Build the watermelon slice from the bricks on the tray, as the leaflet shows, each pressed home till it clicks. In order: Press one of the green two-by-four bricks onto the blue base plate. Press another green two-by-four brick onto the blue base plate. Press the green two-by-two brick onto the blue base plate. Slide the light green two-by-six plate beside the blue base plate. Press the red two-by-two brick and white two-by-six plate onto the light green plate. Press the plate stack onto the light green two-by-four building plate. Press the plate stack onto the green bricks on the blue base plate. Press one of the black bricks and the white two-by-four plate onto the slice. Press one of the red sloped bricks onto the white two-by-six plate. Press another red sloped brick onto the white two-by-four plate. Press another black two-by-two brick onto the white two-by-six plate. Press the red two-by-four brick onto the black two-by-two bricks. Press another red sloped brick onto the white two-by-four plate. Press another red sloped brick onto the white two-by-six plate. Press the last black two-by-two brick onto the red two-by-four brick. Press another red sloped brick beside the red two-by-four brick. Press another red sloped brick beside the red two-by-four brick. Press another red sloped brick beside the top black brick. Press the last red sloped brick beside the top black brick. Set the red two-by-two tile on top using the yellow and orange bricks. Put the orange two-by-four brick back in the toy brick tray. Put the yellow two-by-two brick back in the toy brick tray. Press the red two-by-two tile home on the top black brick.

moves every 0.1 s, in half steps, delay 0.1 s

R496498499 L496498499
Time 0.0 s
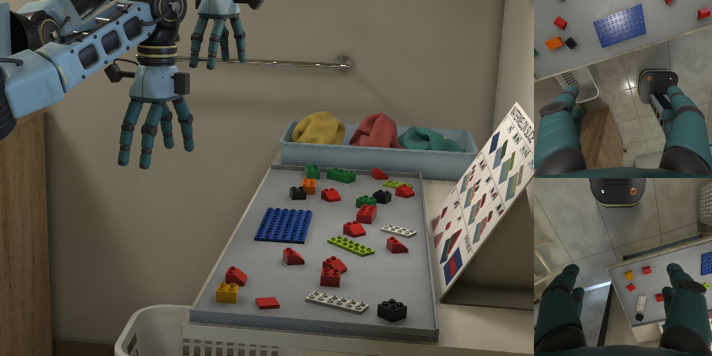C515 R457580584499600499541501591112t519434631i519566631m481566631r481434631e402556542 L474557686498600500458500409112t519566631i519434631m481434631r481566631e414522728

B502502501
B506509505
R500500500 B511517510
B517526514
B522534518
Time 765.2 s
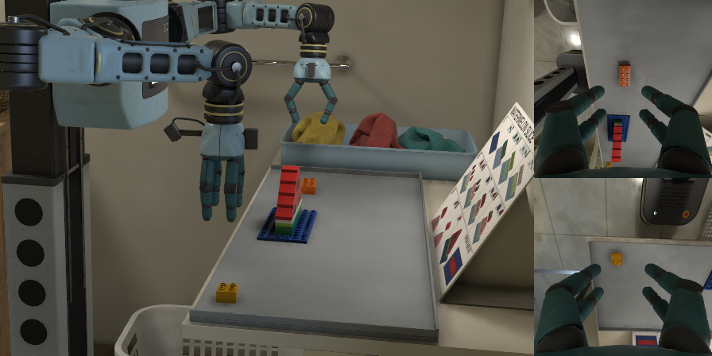C515 R483600584500600499509501600057t519464631i519537631m481536631r481464631e411543557 L523597747499599484600500491048t519532631i519468631m481468631r481532631e466547805

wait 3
R498498500
hold
hold
L495500480502500500500t500495500i500505500m500505500r500495500
L490500457
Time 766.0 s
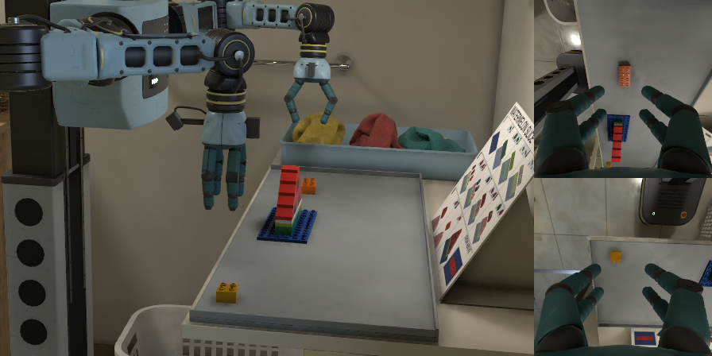C515 R483597584499600499508501600057t519464631i519537631m481536631r481464631e412543557 L523597747499599484600500491048t519532631i519468631m481468631r481532631e466547805

L486502425504502499500m500505500
L481502400506502499500t500496500i500505500m500505500r500496500
L479502386506504499500t500496500i500505500m500505500r500496500
L478502380506504499500t500496500i500505500m500505500r500496500e585480444
L478502380504504499500t500496500i500505500m500505500r500496500
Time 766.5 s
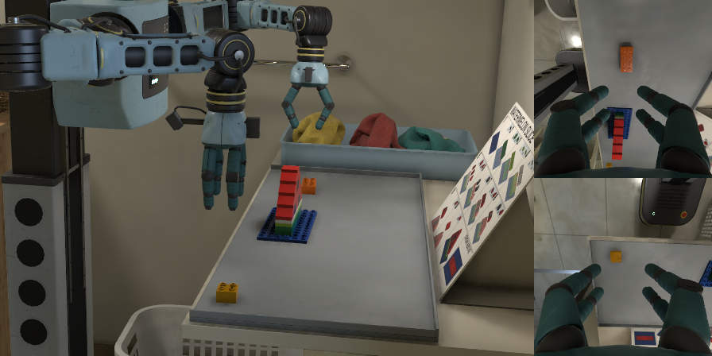C515 R484597584499600499509501600057t519464631i519537631m481536631r481464631e412543557 L520598731499599488599500490035t519525631i519474631m481475631r481526631e477545800

L476502380504502497500t500496500i500505500m500505500r500496500
L476504380504502497500t500496500i500505500m500505500r500496500
L476504380506504499500t500496500i500505500m500505500r500496500e580482403
L478504378506504499500t500496500i500505500m500505500r500496500
L478504378506504499500t500496500i500505500m500505500r500496500
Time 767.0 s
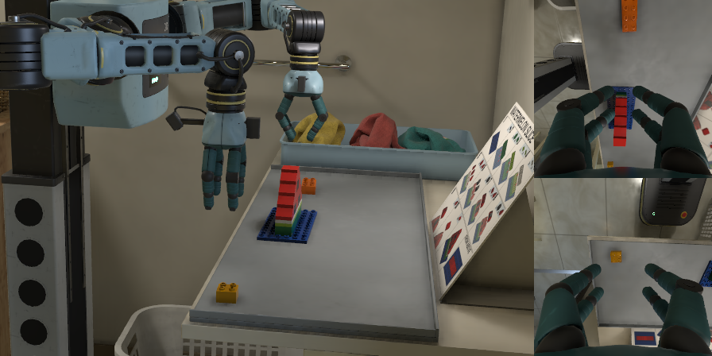C515 R483597584499600499509501600057t519464631i519537631m481536631r481464631e412543557 L516599706499600493599500487022t519519631i519481631m481481631r481521631e495541783

L478504378t500496500i500505500m500505500r500496500
L478506378504502497500t500496500i500505500m500505500r500502500
L478508380504502497500t500496500i500505500m500505500
L478510382t500496500i500505500m500505500
L481512400502502500500t500496500i500505500m500505500
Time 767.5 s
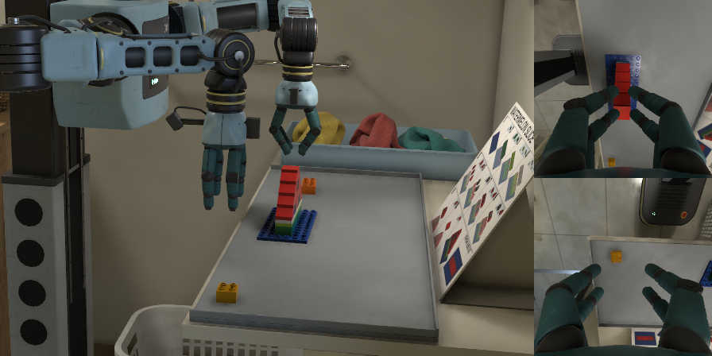C515 R483597584499600499509501600057t519464631i519537631m481536631r481464631e412543557 L512600681500600498599500485010t519514631i519488631m481488631r481519631e507539758

L484512425t500496500i500505500m500505500
L490508457t500496500i500505500m500505500
L495504480t500496500i500504500
Lt500496500
Lt500498499i500505498m500504498r500496499
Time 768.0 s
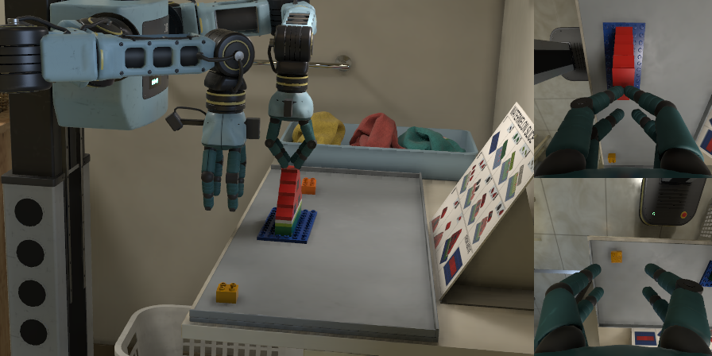C515 R483597584499600499509501600057t519464631i519537631m481536631r481464631e412543557 L509602666499600500599500484000t519508631i519494631m481495631r481520631e509540742

Lt500489494i500518490m500517490r500481493
Lt500480488i500532478m500530479r500467484
Lt500474482i500539468m500534471r500462476
Lm500531473
Li500537469m500530474r500467478
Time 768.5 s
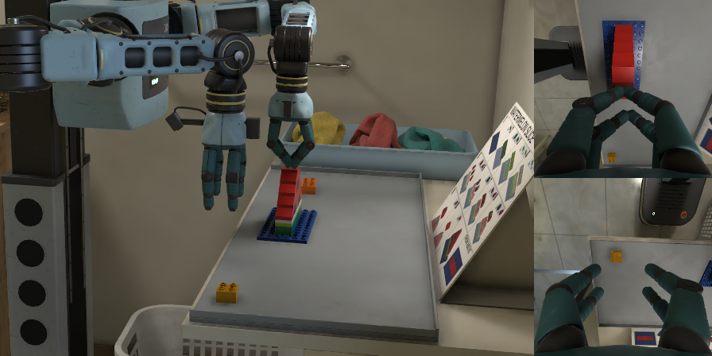C515 R483597584499600499509501600057t519464631i519537631m481536631r481464631e412543557 L509602665500600499599500484000t519505629i519496631m481503627r481512629e509540742

Lt499476484
hold
Lt499499502i500500501m500493504r500501503
L499498506t500499502
Lr500500502
Li500502499r500496500
Lr500495500
L498500502r500495500
